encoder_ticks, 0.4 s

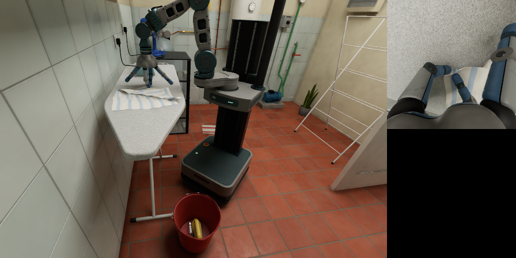R joints 27 25 3 122 0 55 -84, 392 -316 897, 0 0 -100, 85 53 0, 9, tips 0 -13 158, 124 0 138, 0 15 157, -124 0 138. Torso joints 524. Camera 1037 425 1229, -70 -46 -55, -58 82 4
2357,2337,2082,3441,2046,2671,1088,9,0,-13,158,124,0,138,0,15,157,-124,0,138,524

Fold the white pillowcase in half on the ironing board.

2352,2335,2083,3439,2049,2671,1094,0,0,-4,158,124,0,138,0,7,158,-124,0,138,524
